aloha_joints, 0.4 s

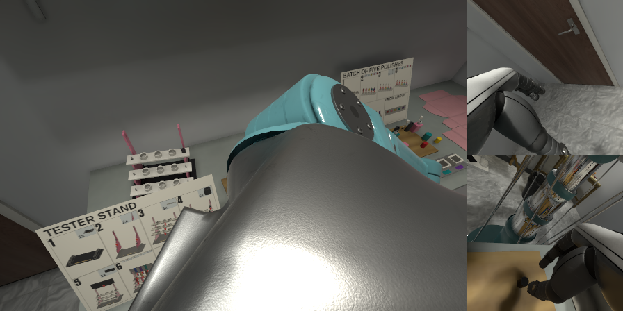R joints -53 25 24 104 77 -74 -117, 34 -358 68, 0 0 -100, 9 100 0, 14, tips 15 26 125, 16 67 126, 6 44 74. L joints 75 43 -36 119 61 -115 51, 443 235 552, 0 0 -100, -100 0 0, 96, tips 15 12 123, 21 -106 124, 4 -106 125. Torso joints 497. Base. Head -71 50. Camera 47 -73 750, 21 -61 -76, -95 -32 0
[1.302, 0.755, -0.620, 2.080, 1.068, -2.010, 0.891, 1.00, 0.015, 0.012, 0.123, 0.021, -0.106, 0.124, 0.004, -0.106, 0.125, -0.925, 0.431, 0.423, 1.817, 1.352, -1.286, -2.049, 0.15, 0.015, 0.026, 0.125, 0.016, 0.067, 0.126, 0.006, 0.044, 0.074, 0.497, 0.000, 0.000, 0.000, -1.240, 0.864]

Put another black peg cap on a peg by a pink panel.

[1.302, 0.755, -0.620, 2.079, 1.068, -2.010, 0.891, 1.00, 0.015, 0.012, 0.123, 0.021, -0.106, 0.124, 0.004, -0.106, 0.125, -0.846, 0.427, 0.369, 1.680, 1.339, -1.254, -2.118, 0.15, 0.016, 0.026, 0.125, 0.016, 0.067, 0.126, 0.006, 0.044, 0.074, 0.497, 0.000, 0.000, 0.000, -1.240, 0.864]
